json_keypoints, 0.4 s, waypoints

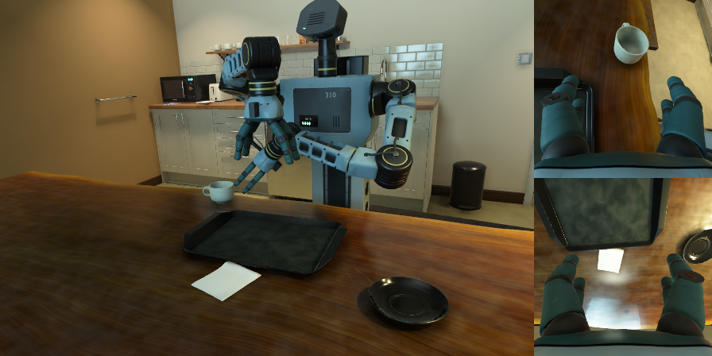R 548 20 280, 0 0 -100, 0 100 0, 112, tips 19 -66 131, 19 66 131, -19 66 131, -19 -66 131. L 267 -193 128, -19 -71 -68, -97 2 25, 112, tips 19 66 131, 19 -66 131, -19 -66 131, -19 66 131. Camera 1257 406 469, -84 -46 -29, -46 88 -5
{"right": {"points": [548.0, 20.4, 400.0, 547.6, -45.7, 280.1, 547.7, 86.0, 279.9], "thumb": [18.6, -65.8, 131.2], "index": [18.6, 65.7, 131.2], "middle": [-18.6, 65.7, 131.2], "ring": [-18.6, -65.7, 131.2]}, "left": {"points": [289.7, -108.2, 209.1, 203.0, -192.0, 144.3, 330.3, -194.4, 110.8], "thumb": [18.6, 66.1, 131.1], "index": [18.6, -66.1, 131.0], "middle": [-18.6, -66.1, 131.0], "ring": [-18.6, 66.1, 131.0]}}

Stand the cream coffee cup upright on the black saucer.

{"right": {"points": [547.8, 19.6, 399.9, 547.6, -46.4, 280.0, 547.7, 85.3, 279.9]}, "left": {"points": [260.3, -234.2, 166.5, 170.7, -317.4, 105.0, 298.2, -350.4, 104.9]}}
